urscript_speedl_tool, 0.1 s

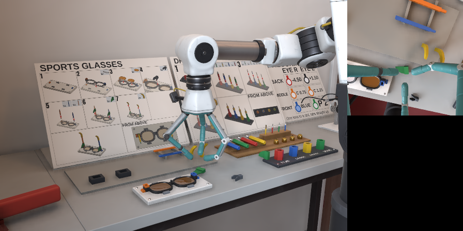R 66 350 869, 3 100 3, 95 -4 31, 31, tips 0 -22 167, 19 11 167, -20 11 168. Camera 369, 0 24 97, 100 0 0

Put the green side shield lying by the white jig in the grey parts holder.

speedl(in_tool([-0.005, 0.001, 0.058, 0.04, -0.06, 0.94]), a=5)
rq_move(209)
set_thumb([0.000, 0.000, 0.000])
set_index([0.000, 0.000, 0.000])
set_middle([0.000, 0.000, 0.000])
